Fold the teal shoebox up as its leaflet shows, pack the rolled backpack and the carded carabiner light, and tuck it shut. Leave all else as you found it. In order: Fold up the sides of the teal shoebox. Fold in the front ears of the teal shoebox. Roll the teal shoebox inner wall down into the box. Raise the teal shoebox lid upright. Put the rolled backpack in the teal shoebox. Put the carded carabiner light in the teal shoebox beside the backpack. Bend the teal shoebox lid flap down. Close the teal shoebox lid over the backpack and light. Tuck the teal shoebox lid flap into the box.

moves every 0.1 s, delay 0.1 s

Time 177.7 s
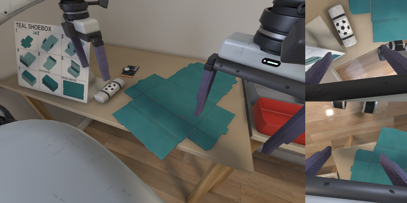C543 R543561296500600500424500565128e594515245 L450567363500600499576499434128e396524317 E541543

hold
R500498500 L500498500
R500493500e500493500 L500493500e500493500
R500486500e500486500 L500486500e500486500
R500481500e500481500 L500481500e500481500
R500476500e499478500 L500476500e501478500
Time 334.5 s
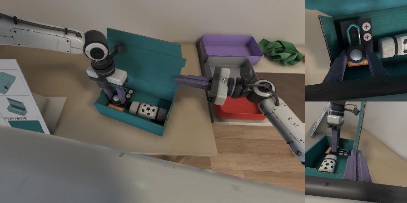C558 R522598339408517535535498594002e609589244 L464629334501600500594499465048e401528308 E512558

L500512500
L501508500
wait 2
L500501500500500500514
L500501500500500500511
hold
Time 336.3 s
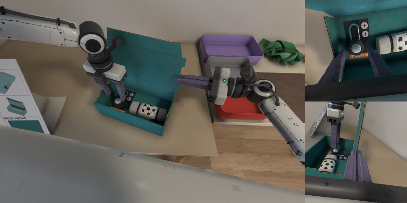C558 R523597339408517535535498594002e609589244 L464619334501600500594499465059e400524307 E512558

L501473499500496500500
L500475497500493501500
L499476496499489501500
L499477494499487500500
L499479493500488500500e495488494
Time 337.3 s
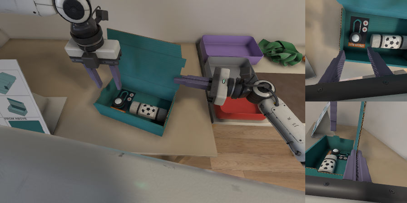C558 R523598339408517535535498594002e608589244 L464599330501600500600499491059e396516302 E512558

hold
L500498500499498500500
L500495500499497499497
L500493500499495499500
L501491500499493499500
L502487501498491498500
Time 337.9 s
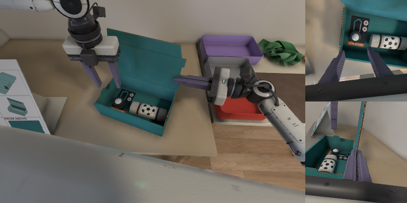C558 R523598339408517535535498594002e608589244 L464597330502600499600498497059e396515302 E512558

L502484500498488498500
L502483501498487498500
L502483502497487498496
L502483503497487497500
L503484504498487497500
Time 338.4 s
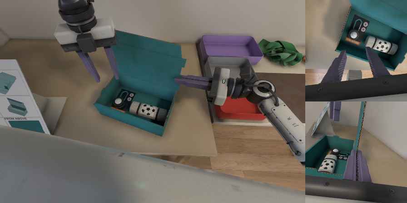C558 R522598339408517535535498594002e608589244 L465588331507600496598495520052e395513300 E512558

L504484504498486498500e502492498
L506483504497486498497
L506483504497487498500
L505484505498487497500
L505484505498487497500
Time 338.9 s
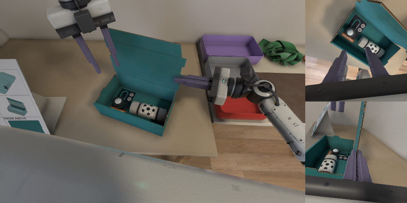C558 R522598339408517535535498594002e609589244 L468578333513599494589492545049e395510299 E512558

L506484506497487498497
L507484506497487498500
L506484505498486497500
L506484505498486497500
L508484506497487497495
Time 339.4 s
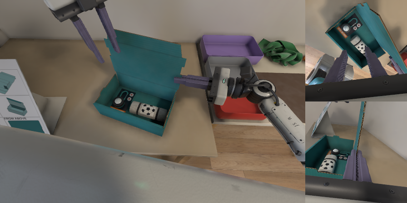C558 R523598339408517535535498594002e609589244 L471569336519598493573490567046e396507299 E512558

L510483507496487497500e506491501
L512482508496487497497
L513482509497488496500
L514483510497488496500
L515486512496487496500
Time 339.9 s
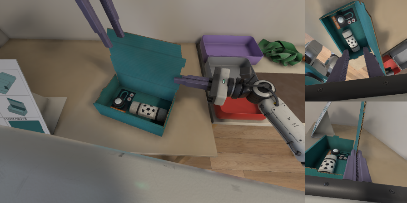C558 R522598339408517535535498594002e608589244 L477559340527596492554491584038e399504300 E512558

L516492514496487496496
L517500519497490497500
L518507522499493498494
L516513515500495499500
L512516505500498499496e507502505
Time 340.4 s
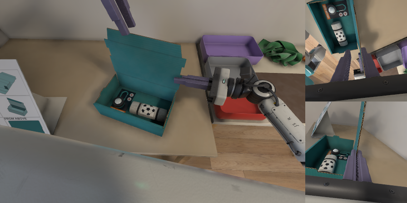C558 R522598339408517535535498594002e608589244 L486558349534594493536494593028e407503305 E512558

L508518500
L507518499
L505515500
L503511500
L501506500
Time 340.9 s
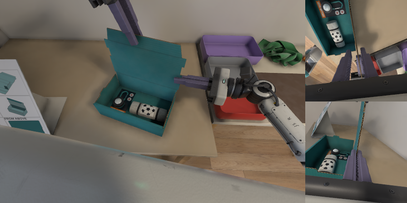C558 R522598339408517535535498594002e608589244 L491567350535594493535494593024e410505307 E512558

L500502500500500500497
hold
hold
hold
hold
hold
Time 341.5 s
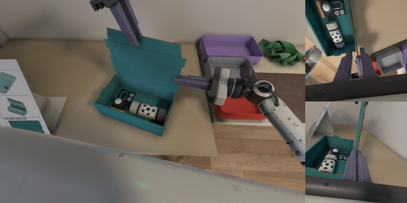C558 R522598339408517535535498594002e608589244 L491568350534594493536494593021e410506307 E512558

hold
L500500502499500500479
L501500503498500501500
hold
hold
hold
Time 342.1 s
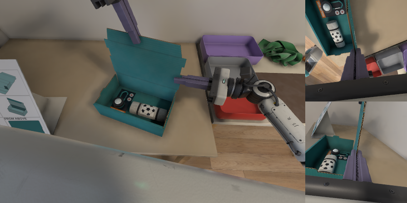C558 R522598339408517535535498594002e608589244 L491568351534594491535496593002e411506308 E512558

L500500500501500500500
L500500500502500500500
L500500500504500499500
L499500500507500498500
L499501500510500497500
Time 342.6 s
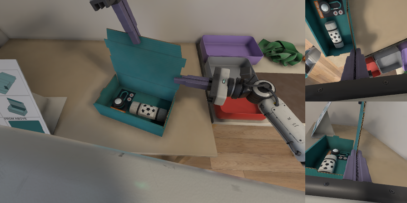C558 R523598339408517535535498594002e608589244 L491568350536593496535491593002e409506307 E512558

L498501499512500496500
L498501499512500496500
L498501499512499496500e481500486
L498502500513499496500
L498502500513500496500
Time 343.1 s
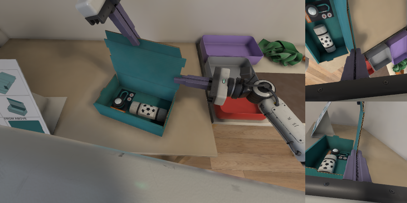C558 R523598339408517535535498594002e608589244 L490568349543589516533468589002e399507301 E512558

L498502500513500496500
L498502500513499496500
L498502500513499496500
L498502501513499496500
L498502501512499496500
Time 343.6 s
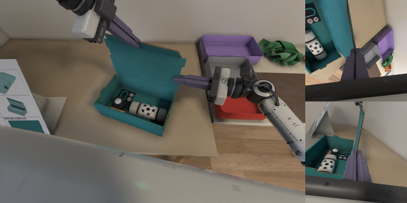C558 R523598340408517535535498593002e609589244 L490569348551578536530445578002e389510294 E512558

L498502501512499496500e487507489
L498502501513499496500
L498502501513499495500
L498502501513500495500
L499501502513500496500
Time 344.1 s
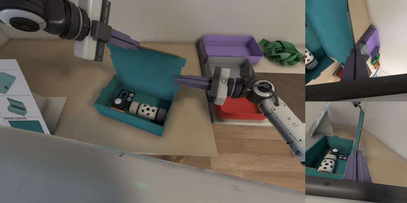C558 R523598340408517535536498593002e608589244 L490570348557562553524425562002e382516288 E512558

L499501502512499495500
L499501502513499495500e491524493
L500501502512499496500
L500500502510499496500
L501500501509499497500e496520497
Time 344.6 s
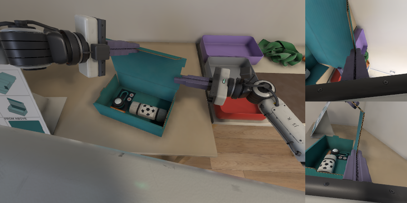C558 R523598340408517536536498593002e609589244 L490571347562544565517412544002e377528284 E512558

L501500500509499497500
L500500501509499496500
L500500501508499497500
L501500501508499497500
L501500502508499497500
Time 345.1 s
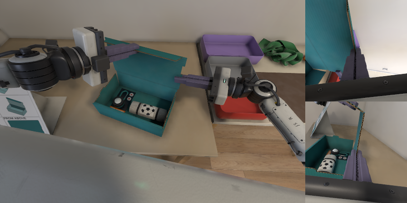C558 R523597340408517536536498593002e609589244 L490571347564530570512405530002e375539280 E512558

L501501502508499497500e499531489
L501500502509499496500e500534486
L500500502510499496500e503536484
L500500502509499496500e504535483
L501499502510499495500e507539480
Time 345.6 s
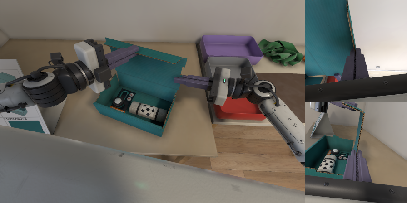C558 R523598340408517536536499593002e609589244 L490572347566516574506401515002e375555273 E512558

L501499501513499494500
L500499501513499494500
L500499501513499494500
L500499502513498494500e532557456
L499500502510498495500
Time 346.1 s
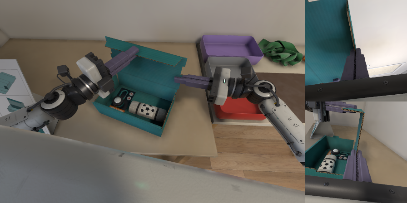C558 R523597340408516536536498593002e609589244 L490573347567493574498400493002e380577258 E512558

L499500502507498496500
L499499502
hold
hold
L500496502498499500500e497497507
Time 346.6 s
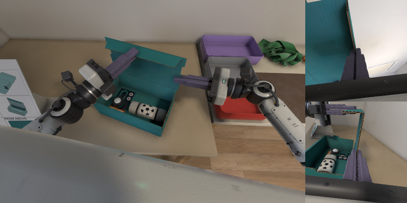C558 R523598340408516536536498593002e608589244 L489574347566486574495401485002e390590246 E512558

L501496502495499501500e486484518
L501495502491499502500e478470530
L500495501488499503500e477462535
L500495501486499504500e482461535
L500496502485500505500e489465530
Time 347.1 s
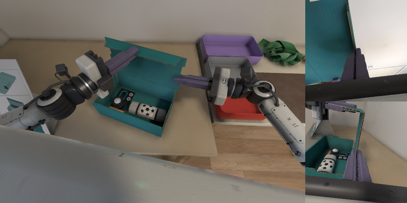C558 R523597339408516536536499593002e608589244 L489573347565503576502400502002e380576259 E512558

L500496503484500505500e494471526
L500496503484500505500
L500496503484499505500
L501496502484499505500
L500497502484499505500
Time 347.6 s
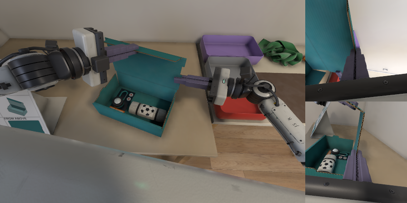C558 R523598339408517536536499593002e609589244 L489571347563535569514407534002e376558274 E512558

L500497503484499505500
L500497503485499505500
L500498503486499505500
L500498503487499504500
L501498503488499504500
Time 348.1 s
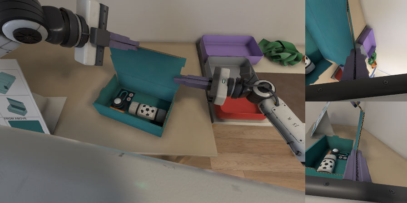C558 R522598339408517536536499593002e609589244 L489570348558561555524424560002e383555288 E512558

L501499502491499503500
L501499501494499502528
L500499501497499501500
hold
hold
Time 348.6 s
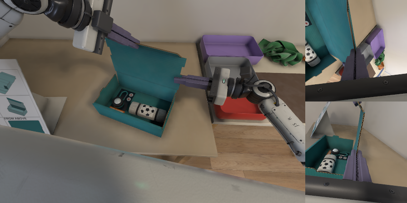C558 R522598339408517535536499593002e609589244 L490569348554570546527434570005e390554295 E512558

hold
hold
hold
L498497499499500500500
L496493497497500501500
L493488496496500501503
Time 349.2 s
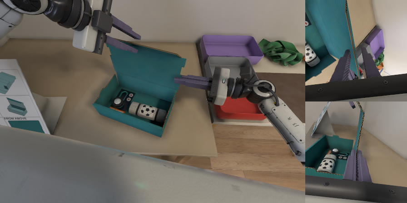C558 R522598339408517535535498594002e609589244 L489569348554570546526434570030e389553295 E512558

L491485495495500502504
L490485493494501503500
L491489491494502504505
L493495490496505506500
L496501489498509508500
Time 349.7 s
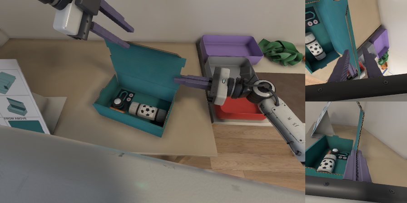C558 R522598339408517535535498593002e609589244 L485562345551577538530442576035e390549298 E512558

L498505489499511509500
L498507489500512509500
L499508488500511509500
L500509487500511509503e506495506
L501509487500511509500
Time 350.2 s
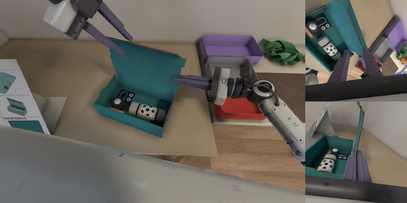C558 R522598339408517535535498594002e609589244 L483564339544585527553450568035e393547301 E512558

L500509487499511509504
L499509487499511509500
L499509488500511509505
L498509488500511508500
L498508488499511508500
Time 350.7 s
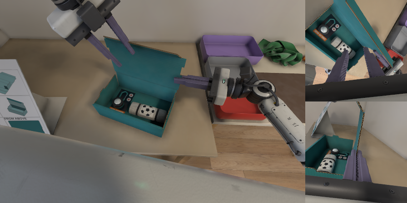C558 R522598339408517535535498594002e609589244 L483569331534592519575462554040e398545305 E512558

L498508487499512507500e505494504
L499508486498513506500e498490501
L497508487497513505500
L497508487497513504500
L497508487498513504500e502498501
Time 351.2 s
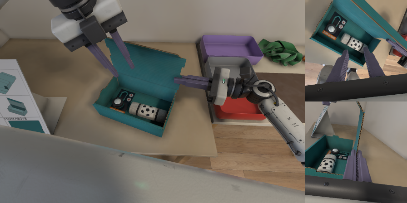C558 R522598339408517535535498594002e609589244 L482574324525596509590473536040e399542306 E512558

L497508487498513505503e500490501
L498508487498513505500
L498508486497513505500
L497509486497513505500e504496503
L496509488497513505500e501494502
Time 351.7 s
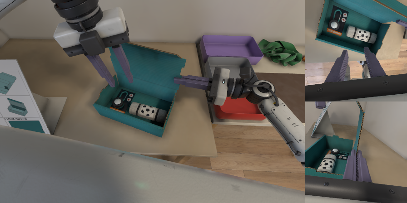C558 R522598339408517535535498594002e608589244 L480578317517598499598483512043e401541307 E512558

L495509488498513504500e501495501
L496509487498513504500e504494502
L496509486498513505500e504493503
L496510485497513505500e507497504
L496509486497512505500e506499504
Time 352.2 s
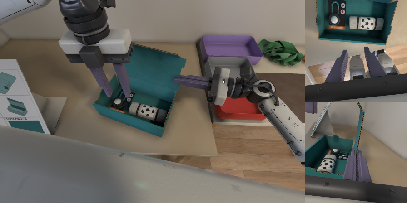C558 R522598339408517535535498594002e609589244 L478584310507599492599492488043e402537309 E512558

L496508488498512504500e505496503
L497507490499510503500e503494502
L497506491499508503500e503495502
L498504494499505502500
L498503497499503501500
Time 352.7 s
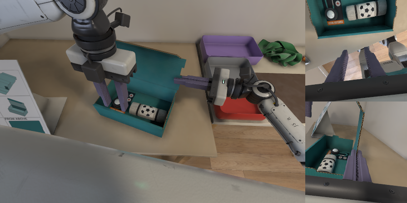C558 R522599339408517535535498594002e608589244 L476589303497599488595499468043e405536310 E512558

L499501499499502501500
L500500500
hold
hold
R500500499501500499500
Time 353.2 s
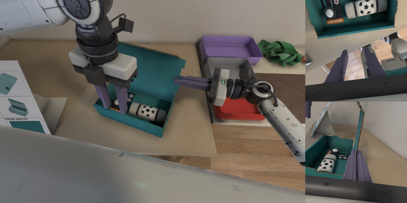C558 R522599339408517535535498594002e608589244 L476590302495599487593500464043e405536311 E512558

R499500499502500499500 L501500499
R499501498504500499500 L502500498
R499501497505499498500 L504501499
R499502496507500497500 L505501499501500500500
R499502495508500497500 L506500499
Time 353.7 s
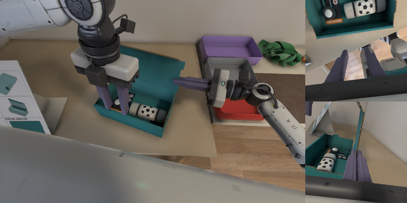C558 R522599338408517536535492593002e608590243 L477590302495599487594500465043e406537311 E512558

R499503495509500496500 L506500498501500499500
R500503496510500496500 L506500498
R500503496510500496500 L506500498
R499503495510500496500 L507501499
R499503495510500496500 L507501498501500500500
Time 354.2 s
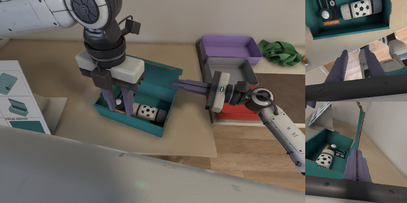C558 R521599335409516539534474590002e608591239 L480590301496599488594499465043e409537313 E512558

R499503496510500496500 L506501498
R500504496510500496500 L506501498
R500504496511500496500 L507501498
R499504496510500496500 L507501498501500499500
R499504496510500496500 L506501499
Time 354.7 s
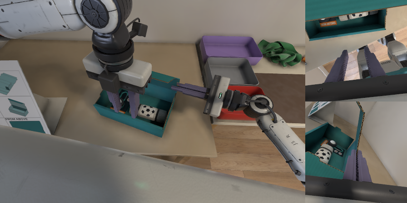C558 R520601332411515542532456584002e608593235 L484590300496599489594500465043e413537314 E512558

R500504497510500496500 L506500499
R499504497510499496500 L507500498
R499504497510500496500 L507500498501500500500
R498504497510500496500 L506501499
R499505497510500496500 L506500499
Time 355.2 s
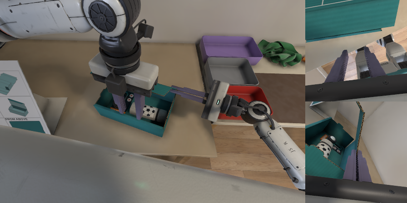C558 R519602330411513544528439574002e606595231 L487591299497600491594500465043e416537316 E512558

R499506497510500496500 L506500499
R499506497509500496500 L506500498501500499500
R498506497509500497500 L506501498
R499506497509501496500 L506501499
R499506498509500496500 L507500499
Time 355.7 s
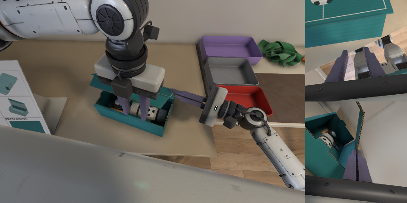C558 R518605328412511546523425562002e603598227 L491591298498600492594499465043e420537317 E512558

R499506499509500496500 L507500499501500500500
R499506498508501497500 L505501499
R499506498506501497500 L504501499
R499505498505500498500 L504500499
R500504499504500498500 L503500499
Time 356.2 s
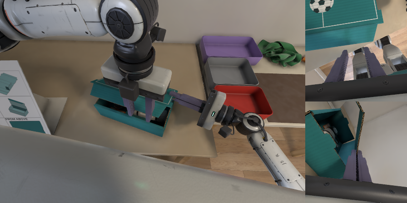C558 R518607327413508548519415549002e600600223 L494591297498600493594500465043e423537318 E512558

R500503499
hold
R500502500500500500500
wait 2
L501501500
L502501501
L502502502
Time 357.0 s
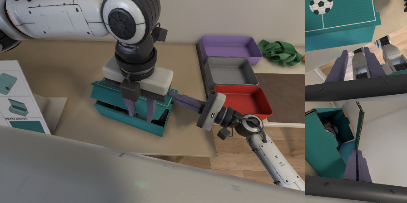C558 R518607326413508548518413546002e599601222 L494591297498600493594500465043e424537318 E512558

R500502501500500500500 L502502503
L502503504
R500502500500500500500 L502504504
L502506504
R500502499500500500500 L502506504
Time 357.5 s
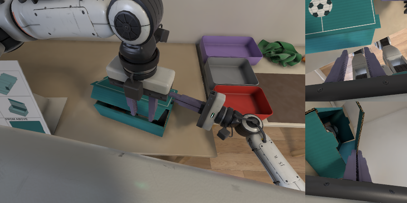C558 R518607326413508548517413545002e599601222 L496593298498600493594500465043e425537318 E512558

L501505503
R500502500500500500500 L501505502
L500506502
R501502500500500500500 L500506502
R501502500501500499500 L500505501
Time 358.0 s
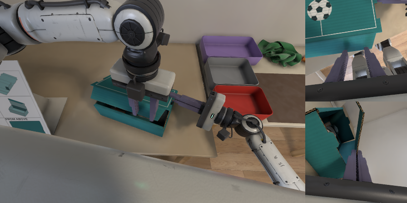C558 R518608326413508549517412545002e599601222 L496596300498600493594500465043e425539318 E512558

R500502501 L500505501
R500502501501500500500 L500506501501500500500
R500502500 L500507501
R499502499501500500500 L500506500501500499500
R499502499501500499500 L499505500
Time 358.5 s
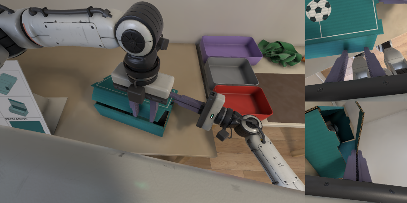C558 R518608326413507549516411542002e598601222 L496599300498600494594500465043e425541318 E512558

R499502499 L500505501
R499502500501500500500 L500506502501500500500
R499502500501500500500 L500506502
R499502499501500500500 L500505502
R499502499501500499500 L500505502501500500500
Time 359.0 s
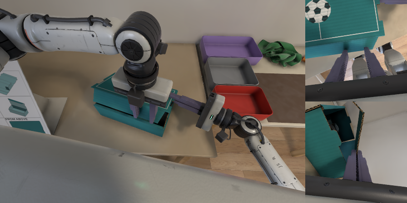C558 R518609326413507549515409539002e598602221 L496602301499600495594499465043e424542318 E512558

L500505502
R500502499501500500500 L501505502501500499500
R499502499501500500500 L501505502
R499502498501500499500 L502505502
R499502498501500499500 L502505503501500500500
